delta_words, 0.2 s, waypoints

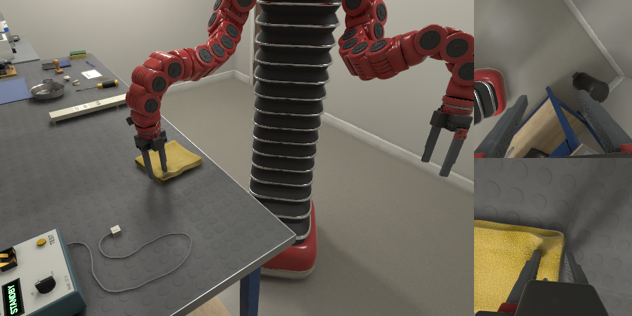R -246 570 731, 1 100 0, -71 1 -70, 37. L 507 463 621, -10 97 -22, -8 -23 -97, 80. Camera 1496, 0 58 81, 100 0 0

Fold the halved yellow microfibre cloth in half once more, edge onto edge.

R right 4 away 4 tipaway 0 close 4 L right 0
